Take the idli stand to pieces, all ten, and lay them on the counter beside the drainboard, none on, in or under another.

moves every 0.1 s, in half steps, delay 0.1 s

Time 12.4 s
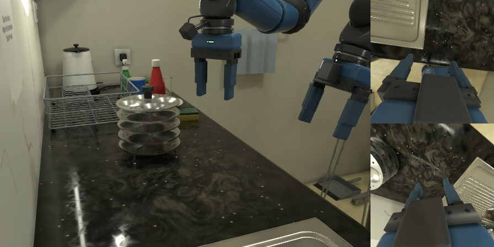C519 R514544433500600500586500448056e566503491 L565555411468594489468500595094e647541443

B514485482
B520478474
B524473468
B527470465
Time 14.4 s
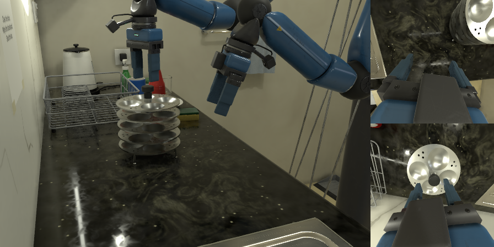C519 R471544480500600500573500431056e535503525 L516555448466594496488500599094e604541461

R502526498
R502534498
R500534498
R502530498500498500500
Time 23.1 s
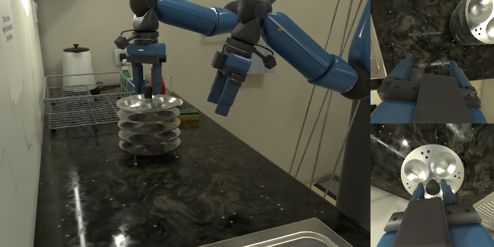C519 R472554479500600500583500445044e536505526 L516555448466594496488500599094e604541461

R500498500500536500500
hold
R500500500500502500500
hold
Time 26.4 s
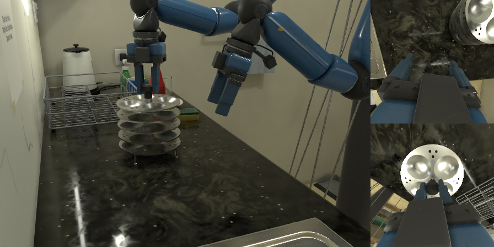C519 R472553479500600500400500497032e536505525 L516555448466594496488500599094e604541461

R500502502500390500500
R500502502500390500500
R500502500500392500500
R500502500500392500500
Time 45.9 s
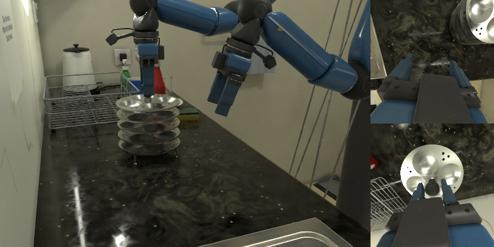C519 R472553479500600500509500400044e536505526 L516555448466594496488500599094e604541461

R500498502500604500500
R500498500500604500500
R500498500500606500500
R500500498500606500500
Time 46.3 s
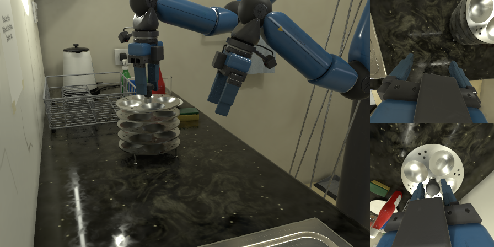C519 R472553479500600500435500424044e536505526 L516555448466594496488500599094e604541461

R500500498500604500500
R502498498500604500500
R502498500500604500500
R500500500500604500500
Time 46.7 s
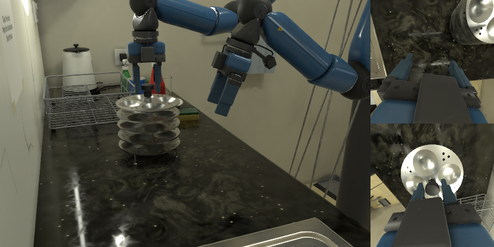C519 R472553479500600500400500494044e536505525 L516555448466594496488500599094e604541461

R500500500500606500500
R500498500500606500500
R500498500500604500500
R500498500498604500500
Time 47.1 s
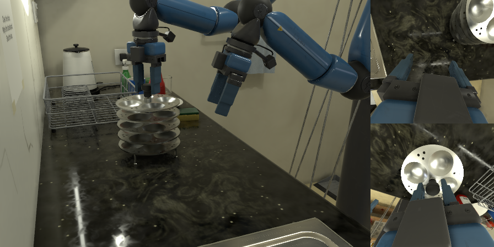C519 R472553479500600500427500568044e536505525 L516555448466594496488500599094e604541461

R502498500498606500500
R502498500500606500500
R500498500500604500500
R500500500500604500500
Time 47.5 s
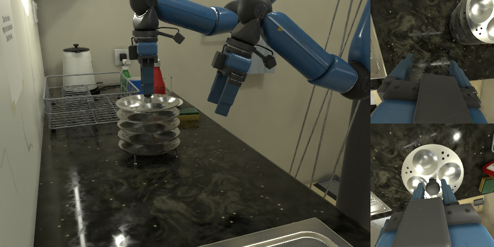C519 R472552479500600500498500600044e536505525 L516555448466594496488500599094e604541461

R500500500500606500500
R500500500500606500500
R500500500500604500500
R500498500500596500500
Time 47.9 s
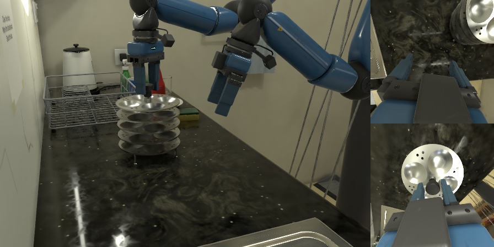C519 R472553479500600500571500571044e536505525 L516555448466594496488500599094e604541461

R500498500500578500500
R500498500500552500500
R500498500500524500500
hold
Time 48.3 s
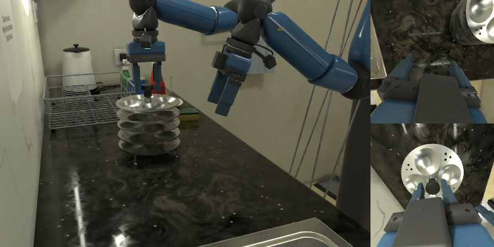C519 R472552479500600500596500527044e536504525 L516555448466594496488500599094e604541461

hold
R502500500500500500483
hold
hold
hold
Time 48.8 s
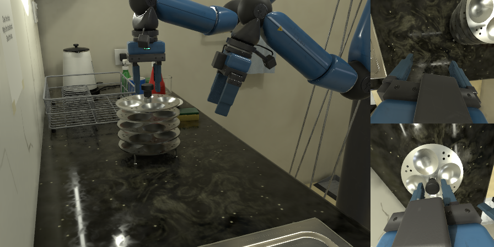C519 R472552479500600500597500526034e536504525 L516555448466594496488500599094e604541461

hold
hold
R500500500500498500493
R500500502500478500504
R500500502500450500500
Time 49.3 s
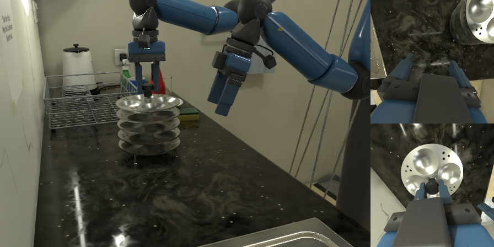C519 R472552479500600500596500529032e536504525 L516555448466594496488500599094e604541461

R500500500500424500500
R500500500500406500500
R498502500498398500500
R498502500498396500500
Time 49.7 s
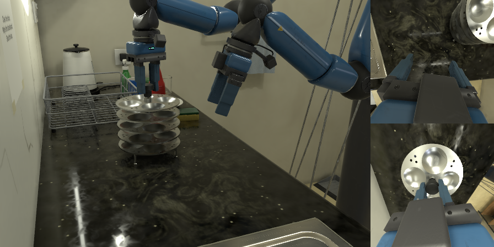C519 R472552479500600500562500579032e536505525 L517555448466594496488500599094e604541461

R498502500500396500500
R498502500500396500500
R498502500500396500500
R498502500500396500500
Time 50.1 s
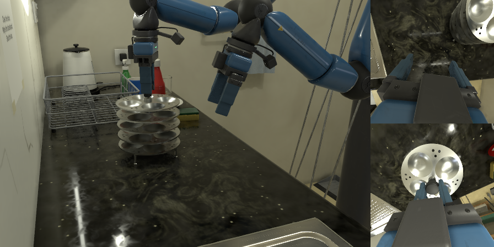C519 R472552479500600500487500599032e536504525 L517555448466594496488500599094e604541461

R498502500498394500500
R498502500498398500500
R498504500500414500500
R498504498500432502500
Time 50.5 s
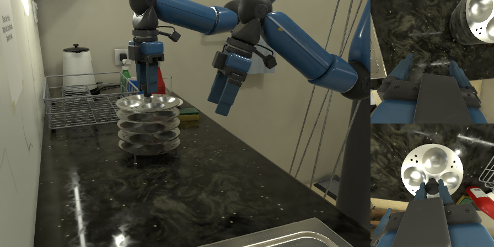C519 R472552479501600500421501561032e536504525 L517555448466594496488500599094e604541461

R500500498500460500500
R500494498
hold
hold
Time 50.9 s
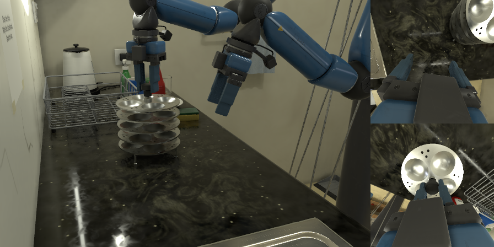C519 R472552479501600500409500540032e536504525 L516555448466594496488500599094e604541461

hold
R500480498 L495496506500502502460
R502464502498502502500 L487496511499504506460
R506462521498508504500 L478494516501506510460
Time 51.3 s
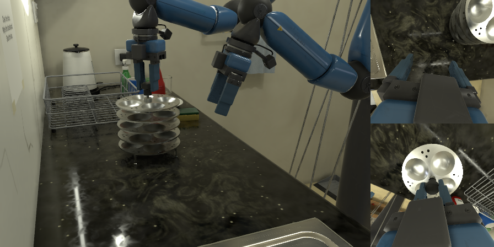C519 R472549479500600500409500541033e536504525 L515554449465594496489500599094e604541461

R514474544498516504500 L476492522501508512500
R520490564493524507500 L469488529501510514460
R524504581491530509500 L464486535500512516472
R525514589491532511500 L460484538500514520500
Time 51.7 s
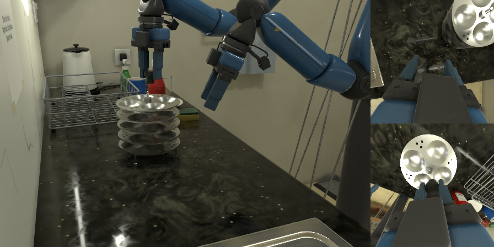C519 R475545490494600496415498553032e542517535 L509552454456590499496499600053e603540462

R523520589493534511500 L458482542502516520500
R520528580493534509500 L458484542502514520500
R517538570493534507500 L453484544502514520500
R516558562498530500500 L447482545502514520500
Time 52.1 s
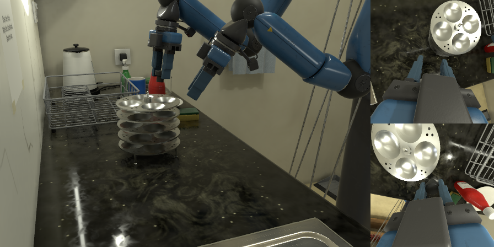C519 R480550508485599492432496573032e553529547 L500549463443582505507498600047e602540464

R515578554503526492500 L445480547500514518500
R510594539505524486500 L453482544500512516500
R506600525506522482500 L462486536501508514500
R506592517506518484500 L471488527501506510500
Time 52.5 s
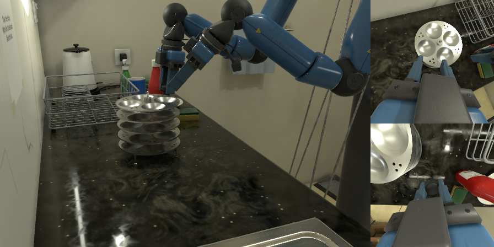C519 R482568519491600496448498585032e557532552 L489545473434574512517500599047e598539465

R507576513503514488500 L482492518501506508500
R507554509503510492500 L491494509
R506536505503508494500
R502518502
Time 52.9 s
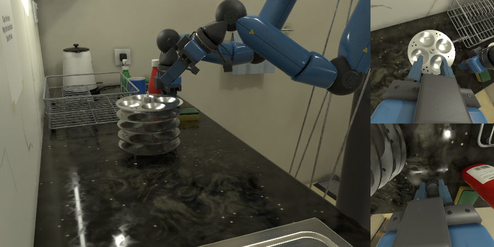C519 R483583521499600500457500590032e557532552 L485544476431571514520500598047e596539465

hold
hold
hold
R502508500 L488508503
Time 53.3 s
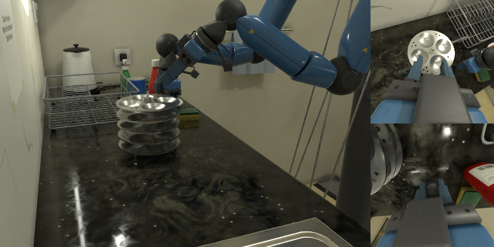C519 R483585521500600500458500591032e557532552 L485544476431571514520500598047e596539465

R502518502 L473518505
R502526502 L459528506
R502530502 L449538505
R500528500 L453536507
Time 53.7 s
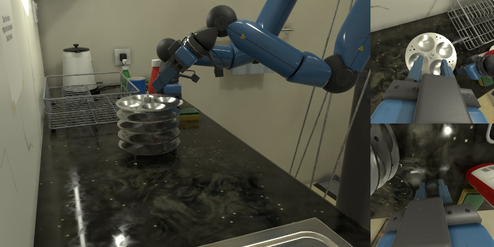C519 R484590522500600500458500591032e557533552 L476550477431571514520500598047e591537466

R500524500 L463532508
R500518500 L475526506
R500514498 L486522503
L492510501
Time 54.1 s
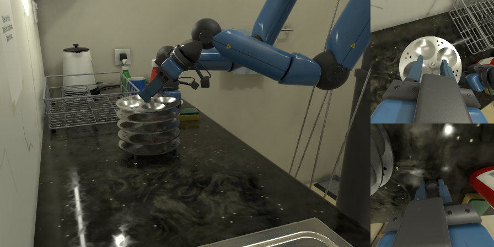C519 R483595522500600500458500591032e557532552 L470556479431571514520500598047e588535466

L498502500
R500500500
hold
R500500500498500500522 L500500500500500500466
hold
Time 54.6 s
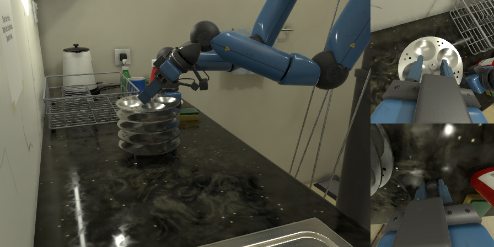C519 R483595521500600500457500591032e557532552 L469557479431571514520500598047e587535466

R502500500500500500500
hold
hold
hold
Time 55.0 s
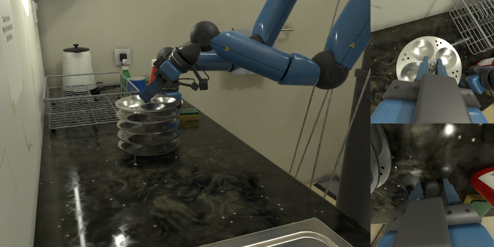C519 R484595522500600500458500591054e557533552 L469557479431571514520500598022e587535466

R500496500 L502496498
R498484500 L502482500
R498470500 L500464502
R502450496 L502442504
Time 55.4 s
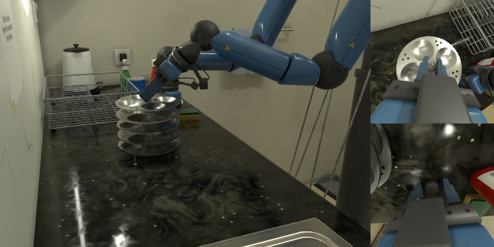C519 R483593521500600500457500591054e557533552 L469554479431571514520500598021e586535466

R503432492498498502500 L502430498
R500422482493494511500 L491444469500496500500
R497418472486492523500 L478468436500492500500
R496418463483490526500 L469488410500490500500
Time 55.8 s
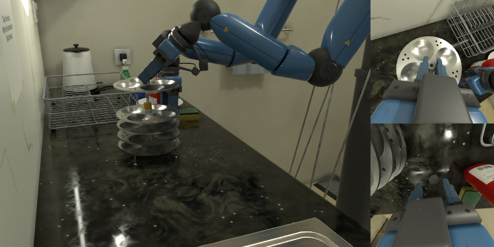C519 R483578519494600495455501589054e560534553 L468542474431571513518500598021e581532465

R496420457483488526500 L466500398500490500500
R497426453483488526500 L464504394500488502500
R497430453481488528500 L464508396500486502500
R499442452481488528500 L466518400500486500500
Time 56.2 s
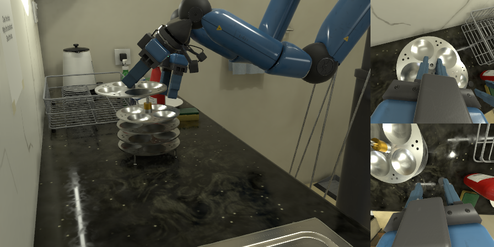C519 R482560509474595481447503585054e565536553 L460542452430571507510500600021e575528457

R501456452481488526500 L467532408500486500500
R499468450483488526500 L475560427500488500500
R495474449483488526500 L483584448498490500500
R497480449483490526500 L491596471498492502500
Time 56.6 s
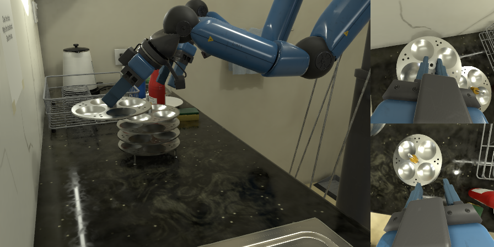C519 R482551498458584466439502579054e570538554 L454553434430571500500500600021e571525452

R501486454484492522500 L497600490500494502500
R502490462486492517500 L502596500500496500500
R501492474491494513500 L502582504500496500500
R499496486495496508500 L500562504
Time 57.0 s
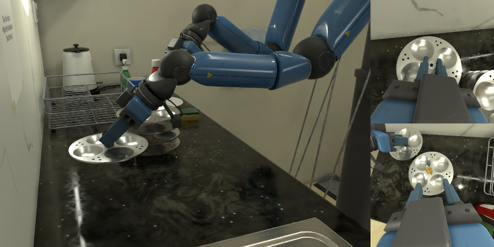C519 R482548489449573454434501575054e574539554 L453574431429571497496500600021e571525452

R501498494498498504500 L500542504
L502520504
hold
L502498502
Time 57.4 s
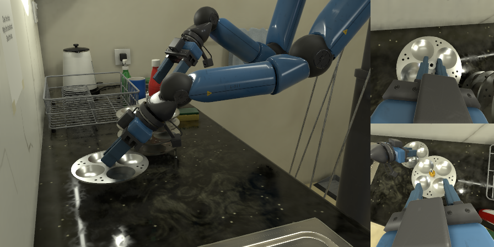C519 R482548488447571453433500574054e574539555 L453582431429571497495500600021e571525452

hold
hold
hold
R491508493 L500508500
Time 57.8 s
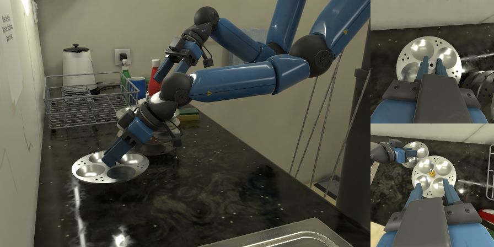C519 R482548488447571453433500574054e574539555 L453582431429571497495500600021e571525452

R479518484 L500516500
R471528473 L500524498
R465534466 L500528498
R469534469 L502528500
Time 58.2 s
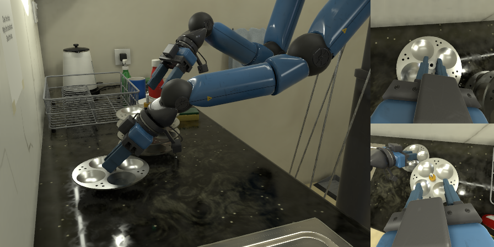C519 R476554482448571453433500574054e570537552 L453587431429571497495500600021e569523451

R474530475 L502526500500498500500
R482526482 L502520500
R487520489 L500512502
R494510495 L500506502
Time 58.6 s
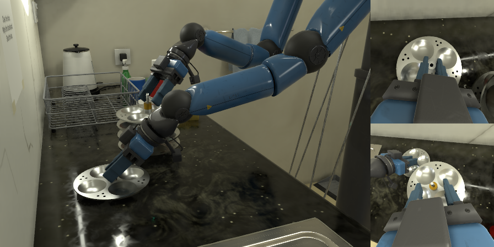C519 R471560478448571453433500574054e567536549 L453592431429571496495500600021e567522451

hold
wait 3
R500500500500500500460 L502500500500500500525
R500500500500500500460
R500498500500500500460
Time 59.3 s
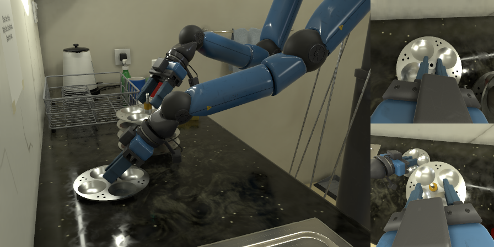C519 R471560477447571453433500574054e567536549 L453592431429571496495500600021e567522451

hold
R500500500500500500466
hold
R502500500
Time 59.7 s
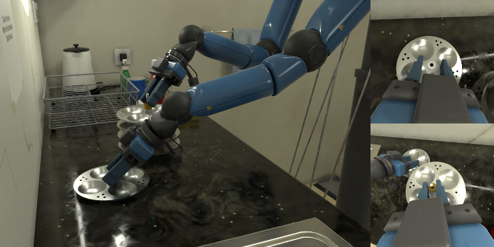C519 R471560477447571453433500574021e567536549 L453592431429571496495500600046e567522451

hold
R502490500 L502492498
R502476500 L506480499
R502454500 L510464501
R502434502 L516446506500502500500
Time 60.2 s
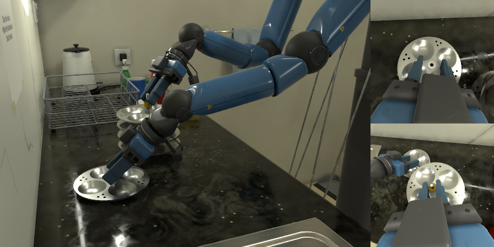C519 R471557478448571453433500574021e566535548 L453589431429571496495500600046e570524451

R505424509 L522434518500504500500
R512430519500502500500 L531430533500506500500
R524452539500508500500 L534428546500510500500
R542484562500512500500 L531426551500510500500
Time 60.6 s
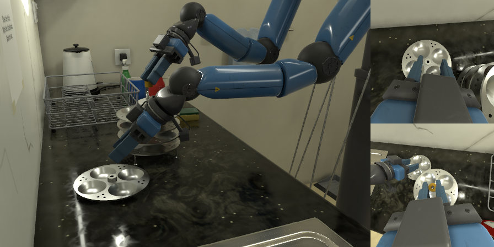C519 R473542481447571453434500575021e565535548 L459575436429571499498500600046e580531455

R555504578500514500500 L533428556500510500500
R558510584500516500500 L538434560500512500500
R560522582500516500500 L542442564500512500500
R559540576500518500500 L541452568500512500500
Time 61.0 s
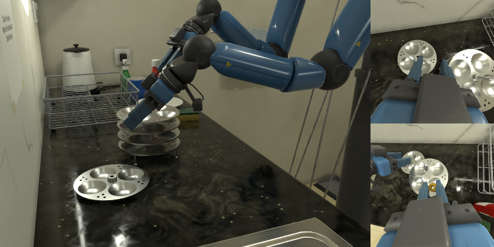C519 R484542498442571459443500582021e580541559 L467560448429571504506500600046e587535459

R548562565500516500500 L543464571500512500500
R533584550502512500500 L545476571502510500500
R519598534500510500500 L546484567502510500500
R508606523500508500500 L544492565500510500500
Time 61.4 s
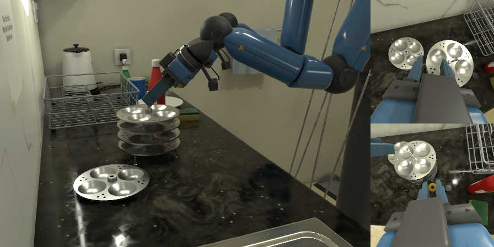C519 R494558511438571466452500588021e597543569 L477552464430571510514500599046e594538463

R505600515500506500500 L537496556500508500500
R507588507500506500500 L528498543500506500500
R506570503 L519498528
R504548502500502500500 L511498513502502500500
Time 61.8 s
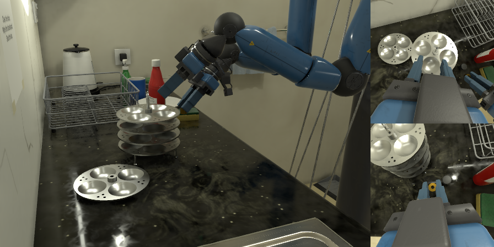C519 R495579513436571469456500590021e601543572 L485551475430571513519501598046e600540465

R502526502500502500500 L506502505
R502510500
hold
hold
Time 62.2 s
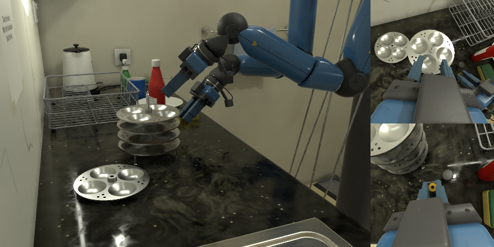C519 R495584514436571470457500590021e602543572 L486551476430570514520500598046e601540465

L500498500
hold
L500498500
L500498500
L500498500
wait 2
R502508500 L487508505
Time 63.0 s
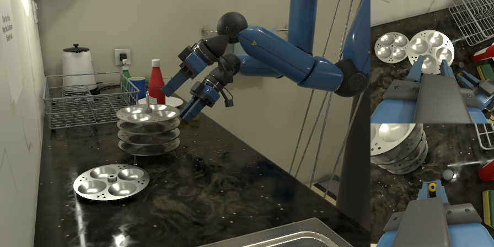C519 R495584514436571470457500590021e602543572 L486551476430570514520500598046e600540465

R502518502 L473520507
R504526502 L459532510
R504530500 L449538511
R502528500 L455536510
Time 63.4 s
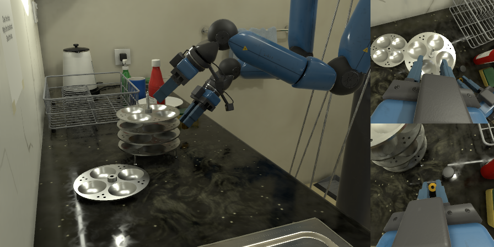C519 R496589514436571470457500590021e602543572 L477558478431571514520500598046e595538466

R500524500 L465532507
R500520500 L475526506
R500516500 L483522504
R500510500 L492510501
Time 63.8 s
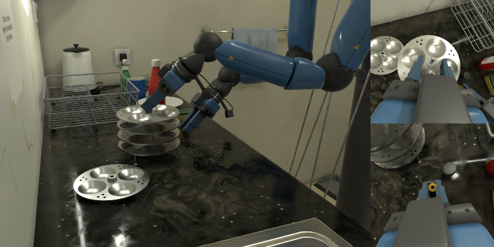C519 R496594514436571470457500590021e602543572 L471564479430570514520500598046e590536466

L498502500
R502502500
hold
R502502500500500500525 L500500500500500500466
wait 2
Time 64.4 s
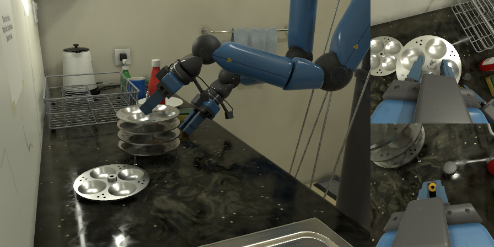C519 R496594514436570470457500590021e602543572 L470564479430570514520500598046e590536466

hold
hold
hold
R500498500 L500496500
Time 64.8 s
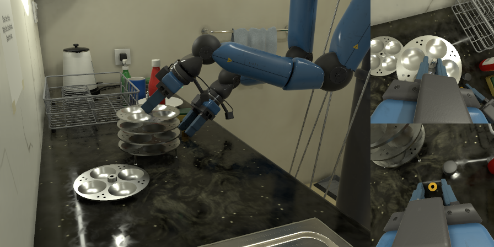C519 R496595514436570470457500590046e602543572 L470564479430570514520500598021e590536466

R502492500 L498482500
R504484500 L496462500
R508476501 L498442500
R508470501 L500428498
